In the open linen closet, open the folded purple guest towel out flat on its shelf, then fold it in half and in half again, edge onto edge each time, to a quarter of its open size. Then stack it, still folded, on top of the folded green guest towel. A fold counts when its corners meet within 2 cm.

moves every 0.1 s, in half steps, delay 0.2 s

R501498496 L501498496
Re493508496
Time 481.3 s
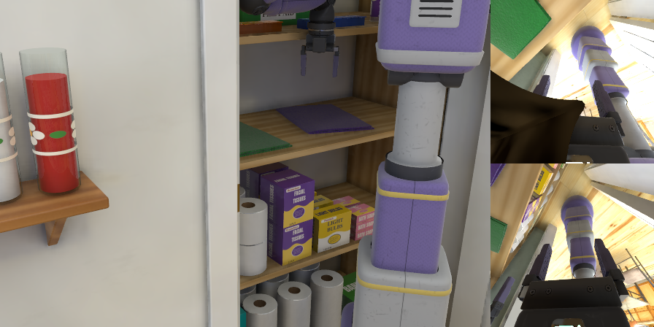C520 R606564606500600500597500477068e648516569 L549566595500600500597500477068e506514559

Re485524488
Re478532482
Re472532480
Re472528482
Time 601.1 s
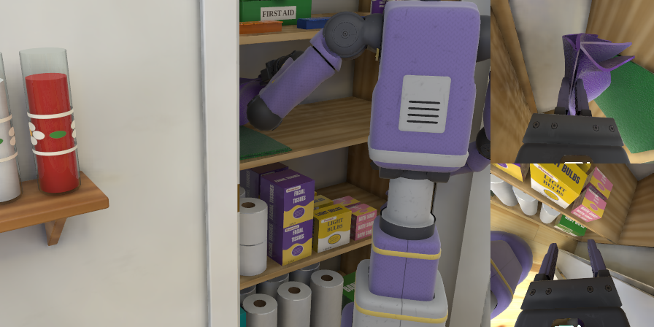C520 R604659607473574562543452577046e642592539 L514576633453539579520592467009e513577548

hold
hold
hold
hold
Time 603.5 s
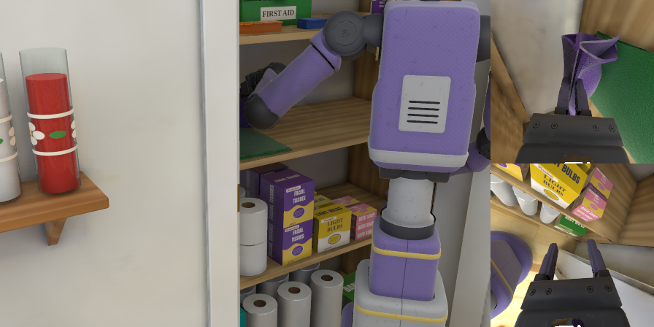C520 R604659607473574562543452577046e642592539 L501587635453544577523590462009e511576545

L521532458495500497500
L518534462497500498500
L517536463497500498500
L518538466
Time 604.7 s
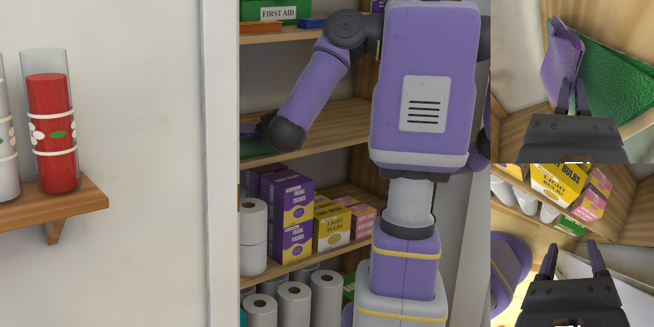C520 R604659607473574562543452577046e642592540 L511611615455549574526587458009e523583524

L502498497498500499500
hold
hold
L504500491
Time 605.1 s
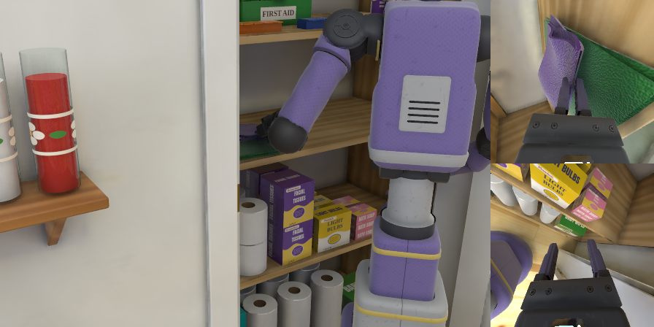C520 R604659607473574562543452577046e642592540 L512611614455550574526587458009e523583524

L507502486500500500517
L506496492
L500488500
L499490502
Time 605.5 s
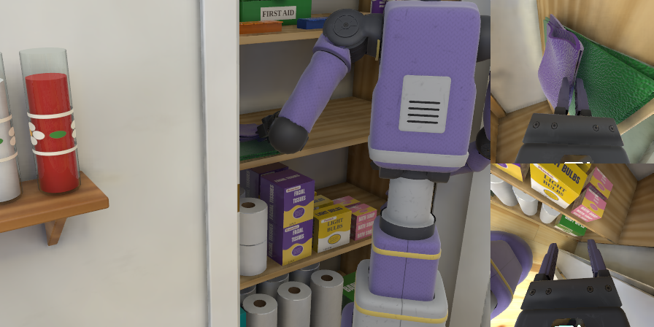C520 R604659607473574562543452577046e642592540 L512612613455550574526587458013e524582523

L502496497
L509496487
L515496474
L521496466
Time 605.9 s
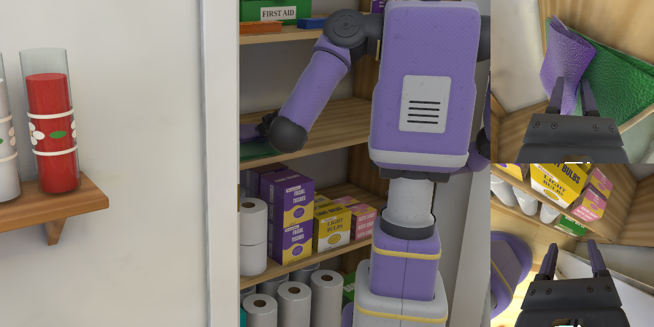C520 R604659607473574562543452577046e642592540 L512610613455550574526587457026e523582523

L523496465
L520496470
L519496479501498498504
L539492500502498487500
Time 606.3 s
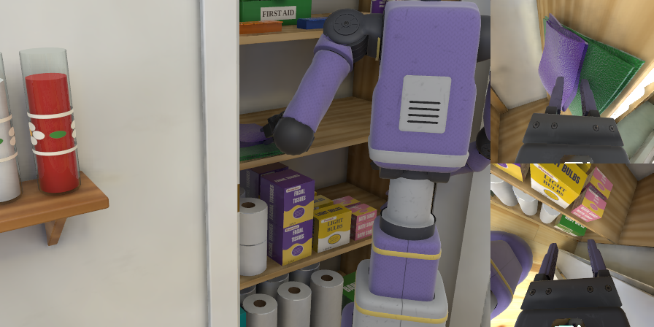C520 R604659607473574562543452577046e642592540 L516610607455550574526587457026e526581517

L562488520505498474509
L566488530508496467500
L565488536507494464507
L561488538506488463500
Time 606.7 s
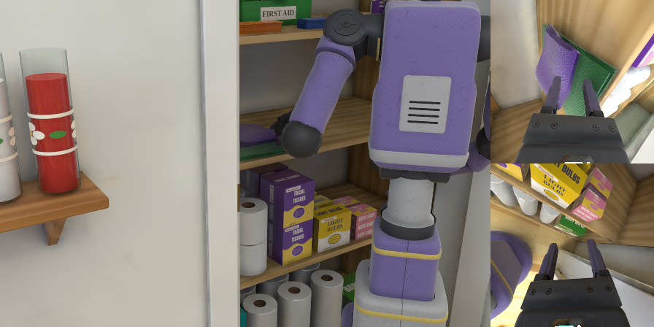C520 R604659607473574562543452577046e642592540 L525608606459553574536584459035e531584517

L558490539504484462506
L547492534503486466500
L534494528501488474500
L519496515500492486500
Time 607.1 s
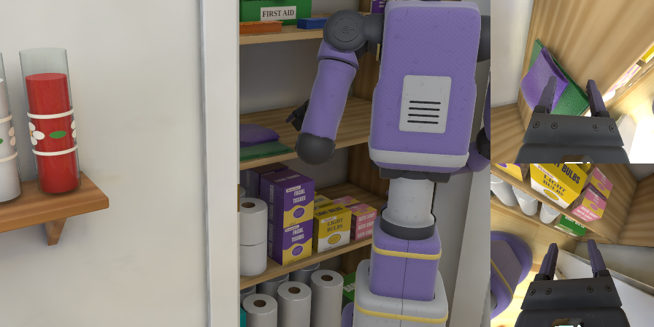C520 R604659607473574562543452577046e642592540 L538606615469560573562572467048e540591528

L506498502501498496500
hold
hold
L501496517501488491497
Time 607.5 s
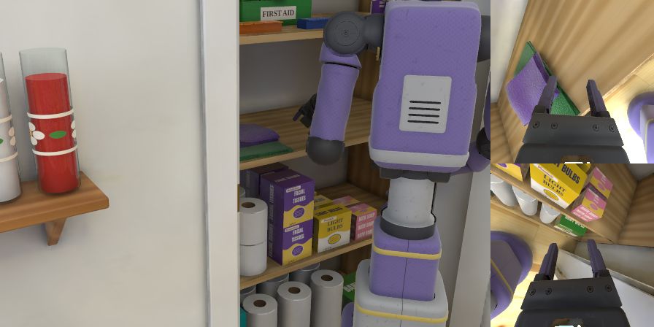C520 R604659607473574562543452577046e642592540 L543606619472564572572563472048e545593533

L502494540502476479500
L502492554503468471500
L500492560505460467500
L493492560509456465500
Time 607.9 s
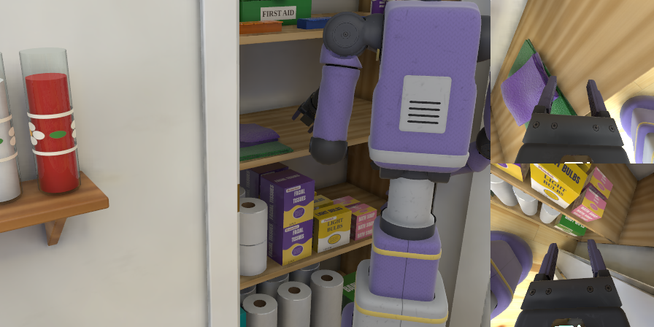C520 R604659607473574562543452577046e642592540 L543605624471566570579558479048e549594539

L485492558512458465485
L477496552515458467500
L470498548517456468493
L467500545517456468500
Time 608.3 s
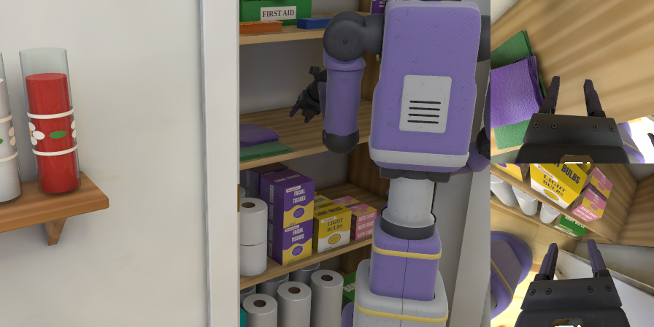C520 R604659607473574562543452577046e642592539 L541604638468570563593534509031e558593556

L467504545518456469497
L465506544521456468500
L467506543521458468500
L466508540521458468500
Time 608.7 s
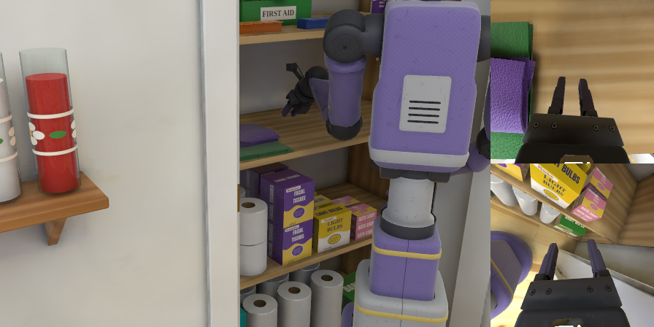C520 R604659607473574562543452577046e642592539 L534605649465571561590508543021e562589568

L464508536523458470500
L459510533526460469500
L458514527527462470500
L462514520525468473500
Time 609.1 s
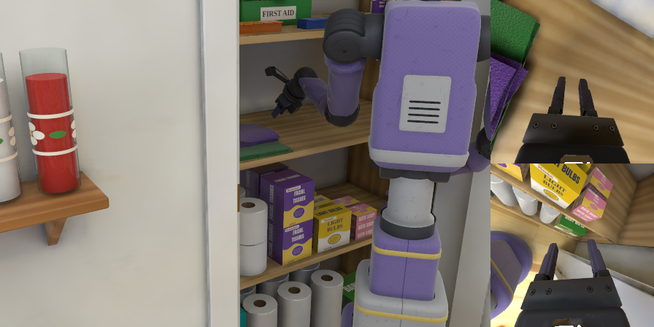C520 R604659607473574562543452577046e642592539 L527608659462571560570479569021e562583578

L471510514521476480500
L485502504511486491500
L497498498
hold
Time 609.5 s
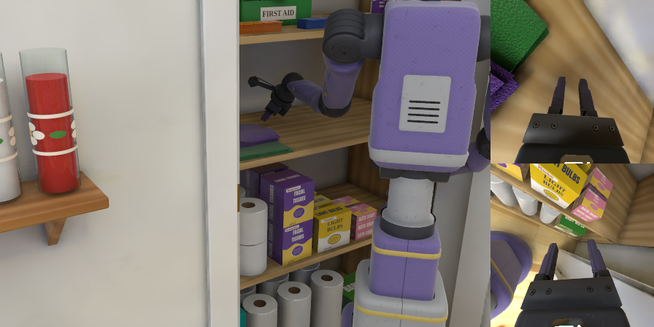C520 R604659607473574562543452577046e642592539 L518611665461567563545454577021e558579583

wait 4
L501496496
hold
hold
L512490489493510507505
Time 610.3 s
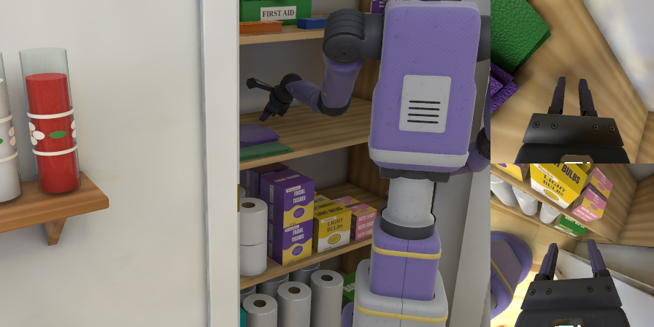C520 R604659607473574562543452577046e642592539 L518611666461567563543453577021e558579583

L526482479484522516513
L536476471479530524500
L542474466474536531522
L541476460475540534500
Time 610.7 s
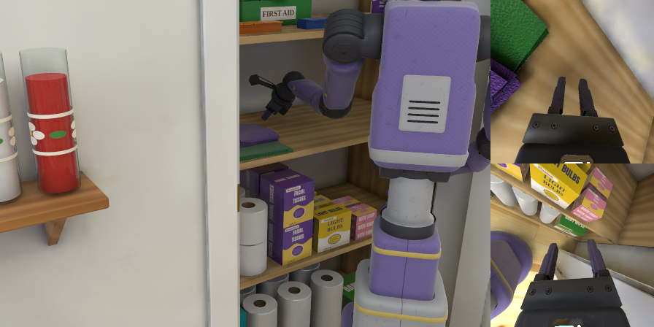C520 R604659607473574562543452577046e642592539 L520609664462568562552460576022e559580581

L536480457476542532511
L533482455478544533500
L532484452481544533510
L532488449483546532500
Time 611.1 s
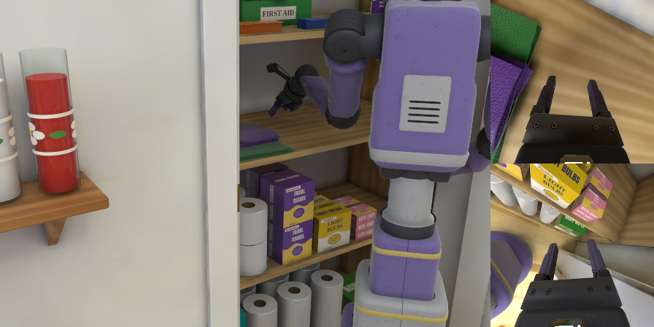C520 R604659607473574562543452577046e642592539 L529604655463571561579489561055e562585574

L532490449485546533503e477522451
L533490450485546533500
L531492451485546533500
L527492448488546533500
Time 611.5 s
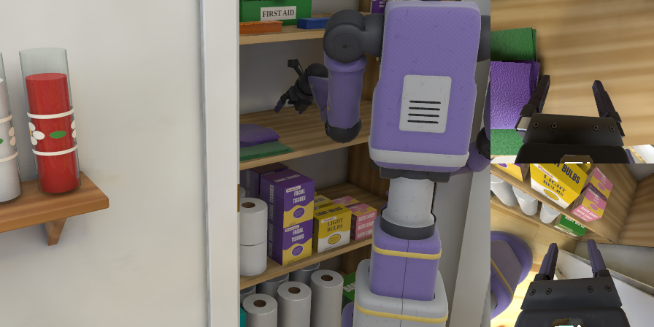C520 R604659607473574562543452577046e642592539 L536601645467570564594517530068e560591563

L524492446489546534500
L519492443491546535500
L516492441494546534500
L511494447497540529500
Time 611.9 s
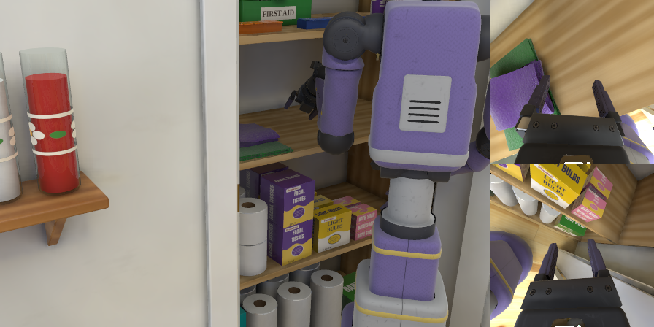C520 R604659607473574562543452577046e642592539 L542600633472568568590543494068e553594552

L508498460497530522500
L504498479499518512500
L502498494499506504500
hold
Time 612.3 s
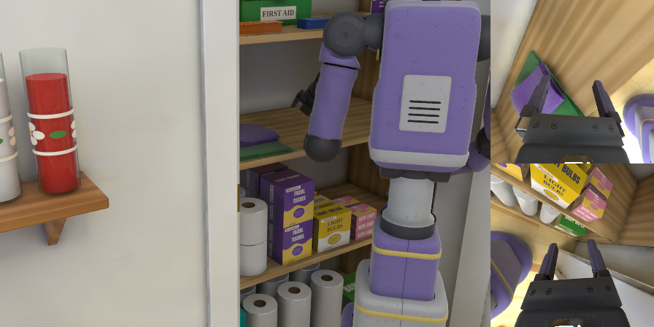C520 R604659607473574562543452577046e642592540 L544598622478565573573561468068e544594539

hold
hold
hold
hold
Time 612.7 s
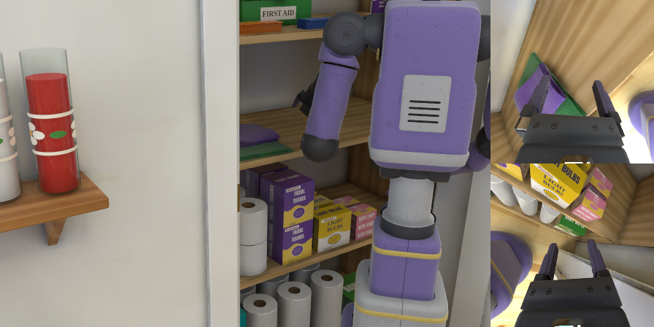C520 R604659607473574562543452577046e642592540 L545598622479564574571562466068e543593538

hold
hold
hold
hold
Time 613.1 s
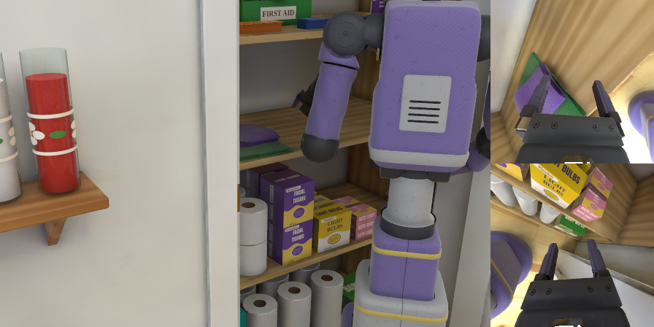C520 R604659607473574562543452577046e642592540 L544598622479564574571562466068e543593538

hold
hold
hold
hold
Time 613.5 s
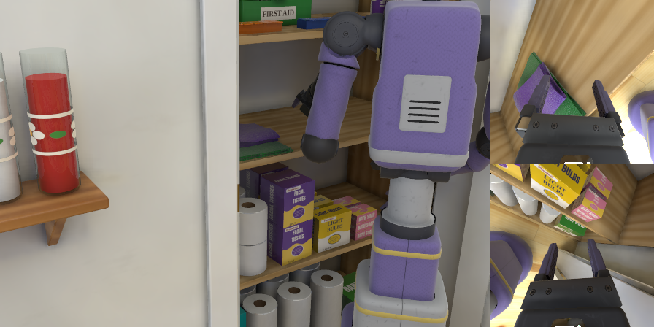C520 R604659607473574562543452577046e642592540 L544598622479564574571562466068e543593538

done
